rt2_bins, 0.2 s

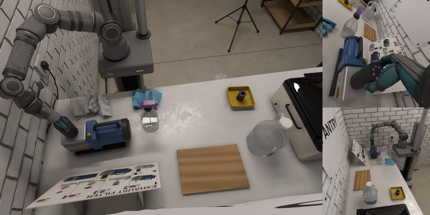R 493 -216 230, 0 0 -100, 61 79 0, 51, tips 13 7 105, 18 71 105, 4 70 105. Base. Camera 882 142 923, -51 6 -86, 14 99 -2

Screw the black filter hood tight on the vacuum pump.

0 128 128 129 128 129 45 141 128 129 128 128 126 128 128 126 128 128 128 128
